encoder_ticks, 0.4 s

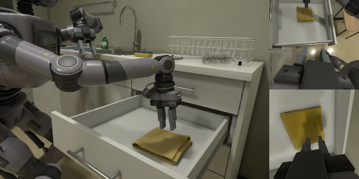R joints 70 25 -54 48 50 -91 -32, 624 -332 722, 14 -12 -98, 71 -68 18, 28. L joints 109 21 -82 123 88 -68 49, 327 -47 933, 29 -49 -82, -86 -51 0, 43. Torso joints 206. Camera 432 -877 998, 13 96 -26, 99 -12 5
2844,2338,1437,2596,2613,1017,1683,28,3290,2286,1119,3447,3046,1273,2608,43,206

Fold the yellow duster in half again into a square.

2849,2341,1439,2607,2614,1004,1687,28,3290,2286,1119,3448,3046,1272,2608,43,206
